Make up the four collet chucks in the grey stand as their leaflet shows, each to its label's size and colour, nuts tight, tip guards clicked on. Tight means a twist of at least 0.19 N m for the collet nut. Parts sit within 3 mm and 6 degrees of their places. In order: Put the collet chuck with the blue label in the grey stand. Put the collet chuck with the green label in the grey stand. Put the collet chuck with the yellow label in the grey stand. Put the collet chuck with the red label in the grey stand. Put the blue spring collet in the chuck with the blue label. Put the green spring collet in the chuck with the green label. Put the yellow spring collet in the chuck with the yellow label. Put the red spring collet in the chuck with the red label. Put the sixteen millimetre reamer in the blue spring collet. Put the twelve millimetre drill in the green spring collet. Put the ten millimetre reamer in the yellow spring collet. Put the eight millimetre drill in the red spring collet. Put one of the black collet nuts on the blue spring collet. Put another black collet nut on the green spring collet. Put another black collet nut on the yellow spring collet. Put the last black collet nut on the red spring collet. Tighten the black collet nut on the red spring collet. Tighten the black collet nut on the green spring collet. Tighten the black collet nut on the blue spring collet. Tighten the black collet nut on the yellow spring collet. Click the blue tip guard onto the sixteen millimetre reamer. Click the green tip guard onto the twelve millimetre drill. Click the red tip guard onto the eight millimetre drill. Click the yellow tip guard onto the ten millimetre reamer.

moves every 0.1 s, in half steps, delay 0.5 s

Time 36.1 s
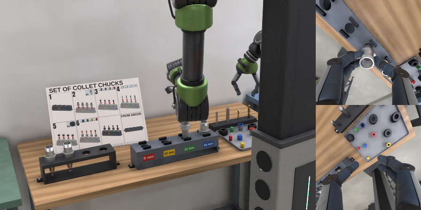C520 R592655711500600500599500483043t500469646i512529647m488529647e620621625 L524672682498600497544504590022t500519644i512480646m488479647e525620581

hold
hold
L500496496
hold
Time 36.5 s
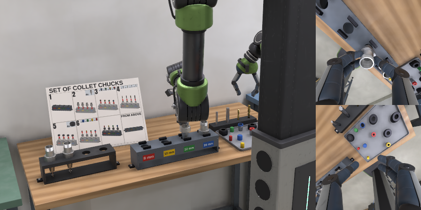C520 R592655711500600500599500483043t500469646i512529647m488529647e620621625 L524674682498600497544503590022t500519644i512480646m488479647e525620581

hold
L500498498
L498502500500498500500
L498508500
L498510500
L498510500500498500500
L500510498t500484494m500517493
L500510498
L500512498
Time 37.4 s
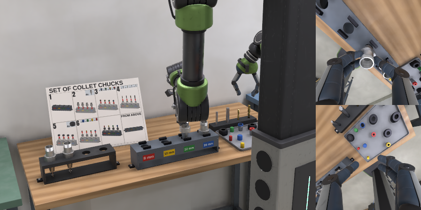C520 R592655711500600500599500483043t500469646i512529647m488529647e620621625 L524674682498600497543503590022t500519644i512480646m488479647e525620581

L500512498
L500512498
L500510498
L500510498
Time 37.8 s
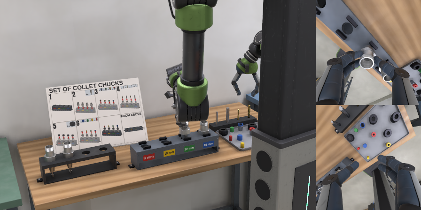C520 R592655711500600500599500483043t500469646i512529647m488529647e620621625 L524676682498600497542503591022t500519645i512480646m488479647e525620581

L500510498
L500512496
L500510496
hold
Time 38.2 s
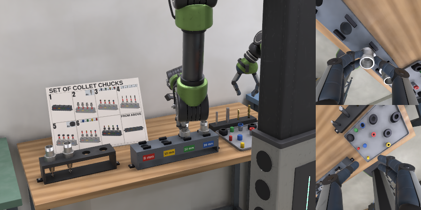C520 R592655711500600500599500483043t500469646i512529647m488529647e620621625 L524679682498600497542503591022t500519645i512480646m488480646e525620581

hold
hold
L500502498t500492497i500508498m500508497
Lt500499500i500500501m500500501
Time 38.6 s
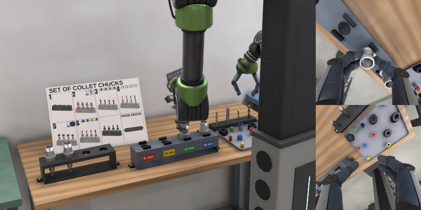C520 R592655711500600500599500483043t500469646i512529647m488529647e620621625 L524681682498600497542503591022t500519645i512480646m488480646e525620581

Lt500501500i500499500m500499500
Lt500503500i500497500m500498500
Lt500504500i500497499m500497499
L500500498t500509500i500492500m500492500
Lm500493500
Li500495500
Lm500498500
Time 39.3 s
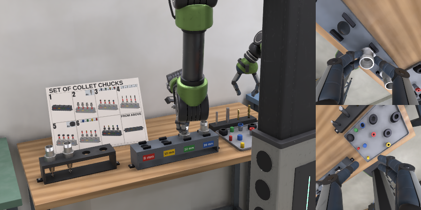C520 R592655711500600500599500483043t500469646i512529647m488529647e620621626 L524682682498600497542503591024t500520645i512479647m488478647e525620582

hold
hold
L500496498
L500482498
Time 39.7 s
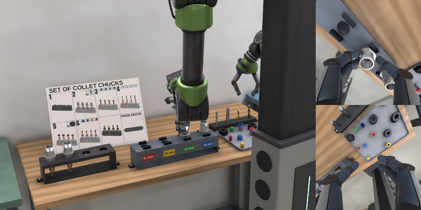C520 R592655711500600500599500483043t500469646i512529647m488529647e620621626 L524682682498600497542503591038t500528645i512473647m488472647e525620582

L500458498
L492438494
L478430491502498498500
L447436481502496498500
L415448472500494498500
L387460463500494500500
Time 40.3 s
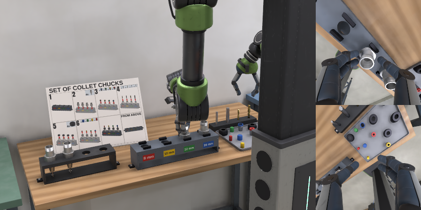C520 R592655711500600500599500483043t500469646i512529647m488529647e620621626 L524682682498600497542503591042t500530645i512471646m488470647e525620582

L373468459500494500500
L367476455
L365482456500496500500
L365486456500496500500
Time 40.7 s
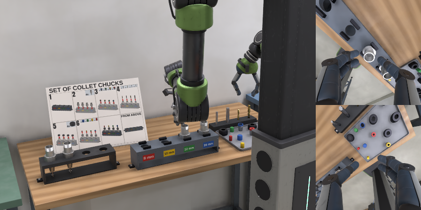C520 R592655711500600500599500483043t500469646i512529647m488529647e620621626 L521672681499600498542502591042t500530645i512471646m488470647e524620580

L365488458
L363490456
L363494456
L363494456502500502500
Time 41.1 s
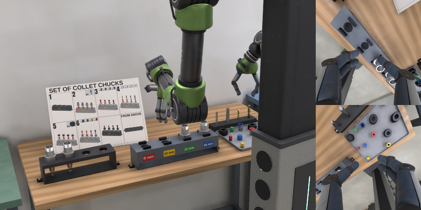C520 R592655711500600500599500483043t500469646i512529647m488529647e620621626 L502666675500600498539502592042t500530645i512471646m488470647e522620578

L365496456
L365498456
L365500456500500500500
L363502456
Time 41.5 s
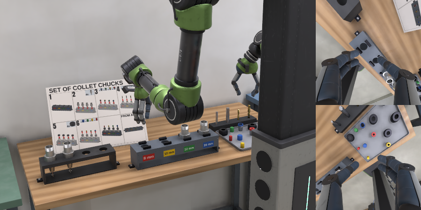C520 R592655711500600500599500483043t500469646i512529647m488529647e620621626 L480664668500600498537501593042t500530645i512471646m488470647e517620579

L363504458
L365506456
L365508456
L369514457
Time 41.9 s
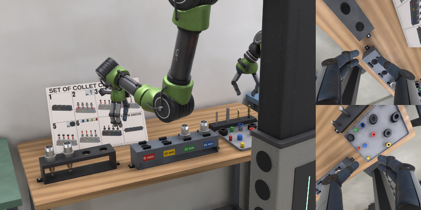C520 R591655711500600500599500483043t500469646i512529647m488529647e620621625 L457664661500600500537500593042t500530645i512471646m488470647e510618583

L373522459
L393530465
L423540474
L456538483
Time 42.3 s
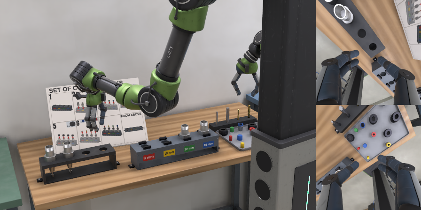C520 R591655711500600500599500483043t500469646i512529647m488529647e620621625 L435665655501600499537500593042t500530645i512471646m488470647e497614587

hold
hold
hold
hold
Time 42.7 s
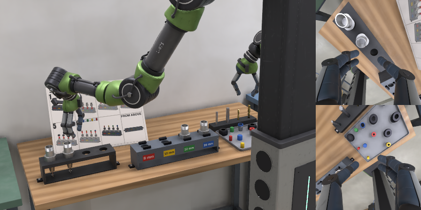C520 R591655711500600500599500483043t500469646i512529647m488529647e620621625 L414668648501600499537500593042t500530645i512471646m488470647e483607590

L502498498502500500500
hold
hold
hold
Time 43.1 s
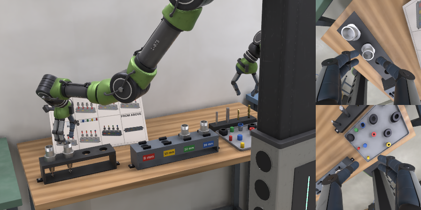C520 R591655711500600500599500483043t500469646i512529647m488529647e620621625 L408673646500600499537501593042t500530645i512471646m488470647e477604590

hold
hold
L504498500
L504498502
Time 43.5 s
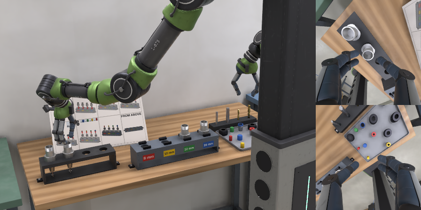C520 R591655711500600500599500483043t500469646i512529647m488529647e620621625 L408673646500600500537500593042t500530645i512471646m488470647e478604590

hold
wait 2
L502516498t500501500
L500532498t500496499i500503499m500504499
L500546498t500498500i500502500m500502500
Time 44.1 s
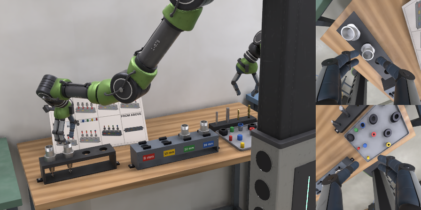C520 R591655711500600500599500483043t500469646i512529647m488529647e620621625 L408673646500600500537500593042t500530645i512471646m488470647e478604590

L500544498500500502500t500495499i500504499m500505499
L502532498t500501501i500499501m500500501
Lt500501501i500500501
hold
hold
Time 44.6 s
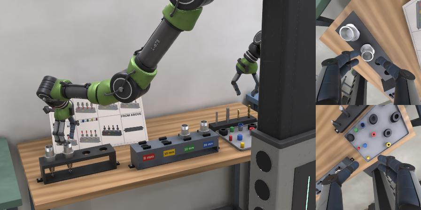C520 R591655711500600500599500483043t500469646i512529647m488529647e620621625 L408675646500600500537500593042t500530645i512471646m488471647e477603590

hold
Lt500495500i500506500m500506500
hold
Lt500495500i500506500m500506500
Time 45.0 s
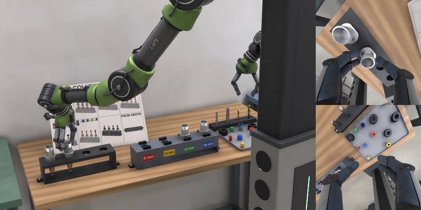C520 R591655711500600500599500483043t500469646i512529647m488529647e620621625 L408681646500600500537500593038t500528645i512472647m488473647e476602591

Lt500495500i500506500m500506500
Lt500495500i500506500m500506500
Lt500495500i500506500m500502499
Lt500496498i500504498m500505498
Lt500489495i500509496m500510496
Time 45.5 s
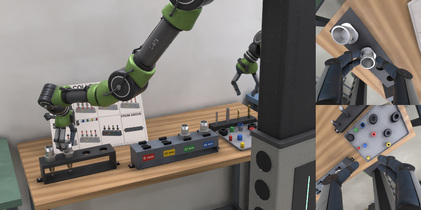C520 R591655711500600500599500483043t500469646i512529647m488529647e620621625 L408681646500600500537500593032t500525646i512476647m488476647e476602591

Lt500483493i500513495m500515495
Lt500487495i500510496m500512496
hold
Li500510496
Lt500487495i500511496
hold
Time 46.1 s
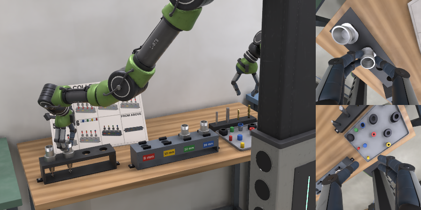C520 R591655711500600500599500483043t500469646i512529647m488529647e620621625 L408682646500600500537500593023t500521645i512481647m488480647e476602591

Lt500486495m500512496
Li500512496m500513496
L502494500t500485495
L502480500
L502460500t500485494m500514495
L502430498t500484494i500514495m500515495
L504406498498500500500
L506392498t500483493i500515495m500516494
L514392502
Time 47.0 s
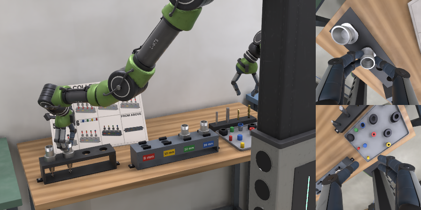C520 R591655711500600500599500483043t500469646i512529647m488529647e620621625 L408682646500600500537500593022t500520645i512481646m488480647e476602591

L538408509
L569428518
L599448525498500500500
L619460531
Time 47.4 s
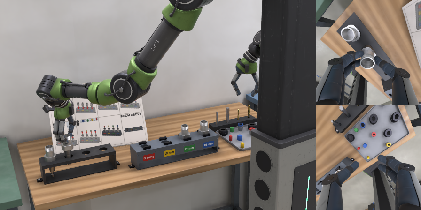C520 R591655711500600500599500483043t500469646i512529647m488529647e620621625 L408671646499600500537501593022t500520645i512482646m488480647e478604590

L631470533
L635476534
L635482534
L635486534
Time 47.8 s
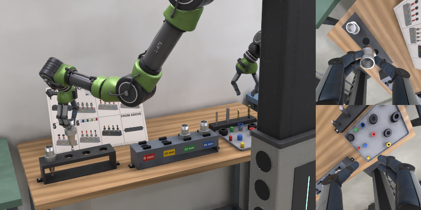C520 R591655711500600500599500483043t500469646i512529647m488529647e620621625 L414657648499600499537501593022t500520645i512482647m488480647e482607589

L633490535
L635492534498500500500
L635494534
L635496534
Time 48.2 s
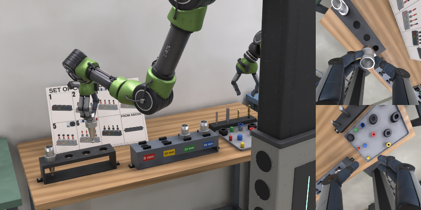C520 R591655711500600500599500483043t500469646i512529647m488529647e620621625 L435653654499600498537502593022t500520645i512482647m488480647e495613588

L635498534
L635502534
L633506535
L631510533
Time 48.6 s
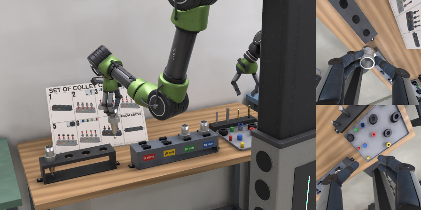C520 R591655711500600500599500483043t500469646i512529647m488529647e620621625 L456652660499600498537503593022t500520645i512481647m488480647e507617584

L627518531
L619526529500500500500
L591542522
L558556512
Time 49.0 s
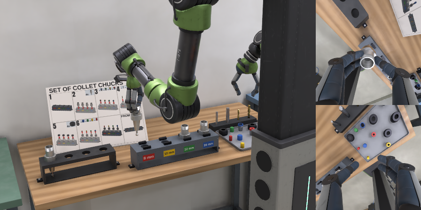C520 R591655711500600500599500483043t500469646i512529647m488529647e620621625 L478652666498600497537503593022t500520645i512481647m488480647e516619581

L528568505
L510574500
L504570498
L500560496
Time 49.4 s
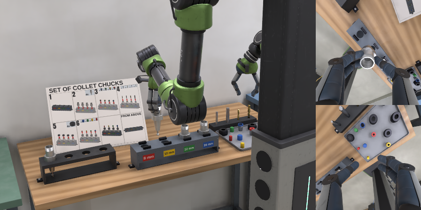C520 R592655711500600500599500483043t500469646i512529647m488529647e620621625 L498656672498600497537504593022t500520644i512481647m488480647e521620578

L500538498
hold
hold
hold
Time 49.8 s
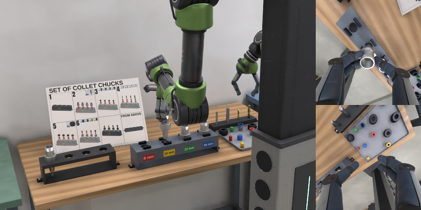C520 R592655711500600500599500483043t500469646i512529647m488529647e620621626 L503667673498600496537504593022t500520644i512481647m488480647e523621577

hold
hold
hold
L500496496
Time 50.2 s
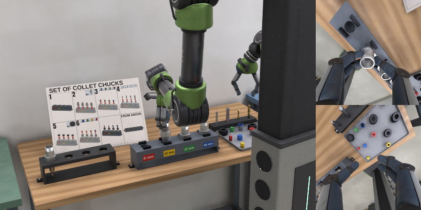C520 R592655711500600500599500483043t500469646i512529647m488529647e620621625 L503674673498600497537504593022t500520644i512481647m488480647e523621576

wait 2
L500498498
L500502498
L500506498
L500510498500502502500
L500510498
L500510498
L500510498
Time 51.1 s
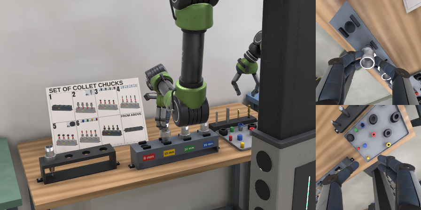C520 R592655711500600500599500483043t500469646i512529647m488529647e620621625 L503674673498600497537504593022t500520644i512481647m488480647e523621575

L500510498
L500510498
L500510498t500484494i500516494
L502510496
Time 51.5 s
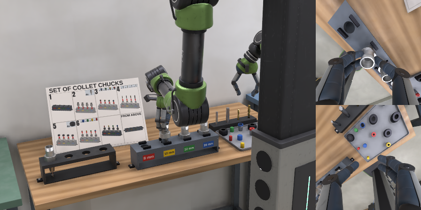C520 R592655711500600500599500483043t500469646i512529647m488529647e620621625 L503676673498600497537504593022t500520644i512481647m488480647e523621576

L502510496
L502510496
L500510498
L500508498
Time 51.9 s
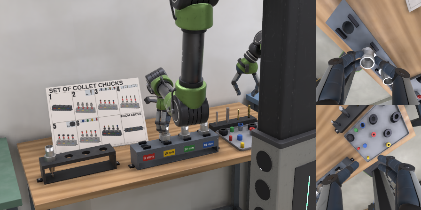C520 R592655711500600500599500483043t500469646i512529647m488529647e620621625 L503678673498600497538504593022t500520644i512481647m488480647e523621576

hold
hold
hold
L500500498t500492497i500508497m500508497
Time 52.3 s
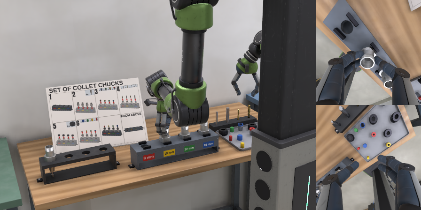C520 R592655711500600500599500483043t500469646i512529647m488529647e620621625 L503680673498600497538504593022t500520645i512482647m488480647e523621575

Lt500499500i500501500m500500501
Lt500501500i500499500m500498500
Lt500503500i500497500m500497500
Lt500504500i500496500m500497500
Lt500508500i500490499m500492499
Li500492500
hold
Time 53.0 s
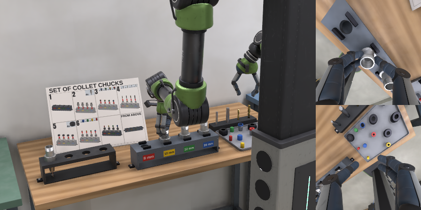C520 R592655711500600500599500483043t500469646i512529647m488529647e620621626 L503682673498600497538504593025t500522645i512480647m488478647e523621576

Lm500498500
Lt500501501
L502498498
L502496498
L502482498
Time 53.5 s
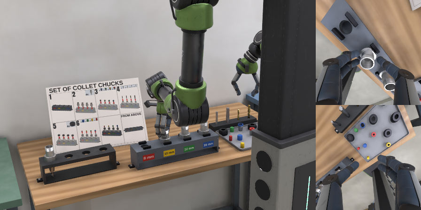C520 R592655711500600500599500483043t500469646i512529647m488529647e620621626 L503682673498600497538504593040t500529645i512472647m488472646e523621576

L500456498500498500500
L488436494502492500500
L470428489502488500500
L439436480502484500500
L405448470500482498500
L379460461500482498500
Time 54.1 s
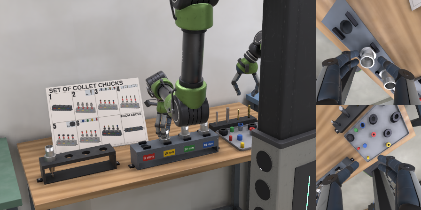C520 R592655711500600500599500483043t500469646i512529647m488529647e620621626 L503680673497600497538504593043t500531646i512471647m488471646e523621576

L365470458500482498500
L359476456500482500500
L359482456500482500500
L359486454502482502500
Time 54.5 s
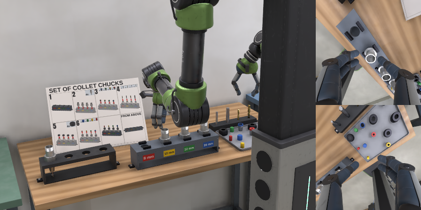C520 R592655711500600500599500483043t500469646i512529647m488529647e620621626 L497670671498600498531503595043t500531646i512471647m488471646e523621575

L359488456502482502500
L357492454502482502500
L357494456500482500500
L357498454500482500500
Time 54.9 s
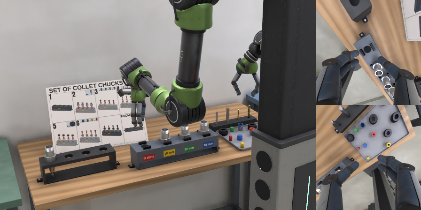C520 R591655711500600500599500483043t500469646i512529647m488529647e620621626 L476665665499600498522502598043t500531646i512471647m488471646e519621576

L357498456500482500500
L357500456500482502500
L357502456502484502500
L359504456502486502500
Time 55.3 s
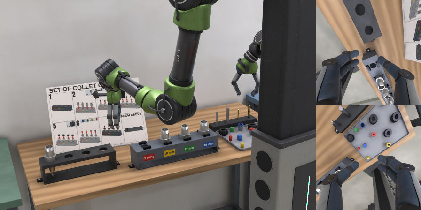C520 R592655711500600500599500483043t500469646i512529647m488529647e620621626 L453664658500600499512501599043t500531646i512471647m488471646e512619579

L359508454502488500500
L361514456500488502500
L365520458500488502500
L387530463500490502500
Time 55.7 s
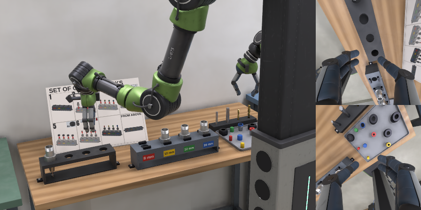C520 R591655711500600500599500483043t500469646i512529647m488529647e620621625 L429664651500600499502501600043t500531646i512471647m488471646e501616583

L417540472500490502500
L453538481
L480526491
hold
